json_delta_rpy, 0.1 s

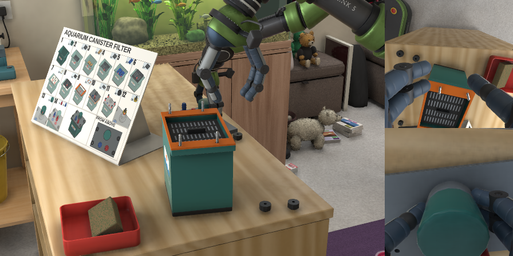R 614 -431 33, 0 0 -100, -42 91 0, 45, tips 0 -30 144, 12 32 146, -12 33 147. L 618 183 323, 0 0 -100, 96 26 0, 40, tips 0 30 146, 12 -28 146, -12 -28 147. Base. Camera 736 1124 672, -5 -91 -40, -100 6 -2

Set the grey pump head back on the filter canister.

{"right": {"position": {"x": -0.6, "y": 0.2, "z": 1.8}, "grip": 0.24, "index": {"index_x": 0.0, "index_y": -1.0, "index_z": -0.5}, "middle": {"middle_x": 0.0, "middle_y": -1.0, "middle_z": -0.6}}}
